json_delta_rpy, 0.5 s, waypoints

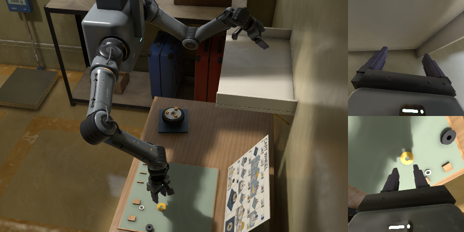R 274 -486 69, 0 0 -100, -54 -84 0, 40. L 662 243 462, 59 38 -71, -22 93 31, 94. Base. Camera 529 -1406 1459, -14 71 -69, 98 18 -2

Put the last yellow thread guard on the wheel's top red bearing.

{"right": {"position": {"x": 0.5, "y": -9.1, "z": -1.0}, "rotation": {"roll": -0.2, "pitch": 0.0, "yaw": 0.2}, "grip": 0.61}, "left": {"position": {"x": 0.2, "y": 0.5, "z": 0.2}, "rotation": {"roll": 0.1, "pitch": 0.0, "yaw": 0.0}}, "base": {"forward": 0.0, "left": 0.1, "turn_left": 0.0}}
